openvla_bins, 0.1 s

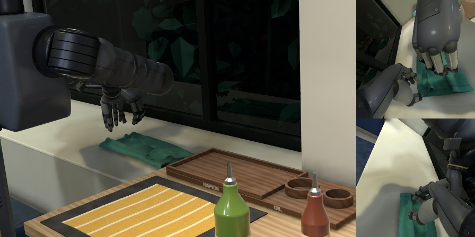R -239 26 2047, 7 96 27, -23 -25 94, 30, tips 15 24 124, 21 69 125, 4 69 125, -13 70 122, -28 72 109. L -177 7 2152, 8 96 28, -86 -8 51, 30, tips 15 -24 125, 21 -69 125, 4 -69 125, -13 -70 122, -28 -72 109. Base. Camera 652, -7 -96 -27

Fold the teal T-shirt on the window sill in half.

125 130 134 127 118 125 79 128 128 128 128 128 128 128 128 128 128 128 128 128 128 128 129 131 129 128 140 132 81 128 128 128 128 128 128 128 128 128 128 128 128 128 128 128 128 128 128
